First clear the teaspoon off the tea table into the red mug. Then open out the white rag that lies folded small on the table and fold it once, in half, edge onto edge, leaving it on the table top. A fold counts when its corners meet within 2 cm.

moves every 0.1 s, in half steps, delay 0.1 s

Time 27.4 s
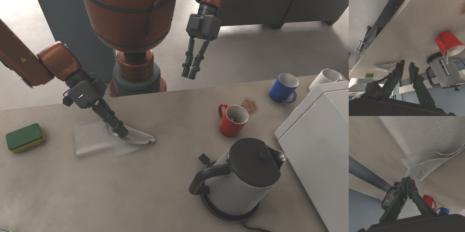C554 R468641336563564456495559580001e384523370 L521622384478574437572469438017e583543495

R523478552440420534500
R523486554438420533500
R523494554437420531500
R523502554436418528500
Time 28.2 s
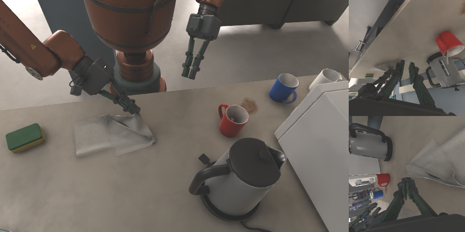C554 R477639356573564476432566469001e386521369 L521622384478574437572469438017e583543495

R518534542432418518500
R515538535432418515500
R513542531432420512500
R511546524430420511500
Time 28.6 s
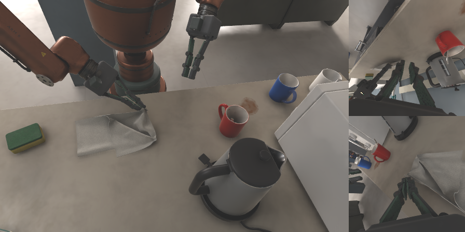C554 R480645363576563487456535417001e387528365 L521622384478574437572469438017e583543495

R510546523434424509500
R506532512454448507500
R502516507478474503500
hold
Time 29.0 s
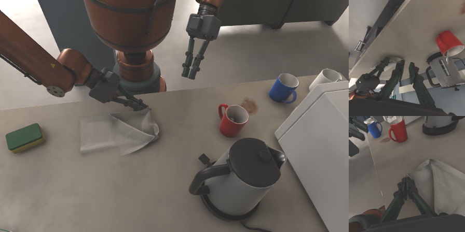C554 R481652366577564495492502400001e388534361 L521622384478574437572469438017e583543495

hold
hold
hold
R500498500500500500515
hold
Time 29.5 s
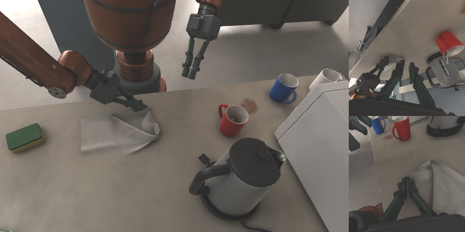C554 R481652366577564496495500400001e388534361 L521622384478574437572469438017e583543495

hold
hold
hold
hold
